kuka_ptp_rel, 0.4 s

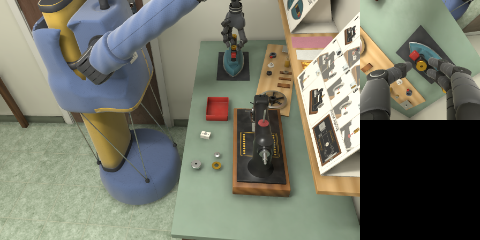R joints 128 4 -108 107 -64 32 58, 606 180 941, 0 1 -100, -73 69 0, 37, tips 0 -31 176, 15 29 178, -15 29 178. Torso joints 480. Base. Camera 702 -1211 1801, -21 68 -70, 97 21 -9

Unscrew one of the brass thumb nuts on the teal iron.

PTP_REL {A1 -3.26, A2 0.59, A3 3.80, A4 -0.31, A5 -5.28, A6 -2.22, A7 39.15}
GRIP(37.2)
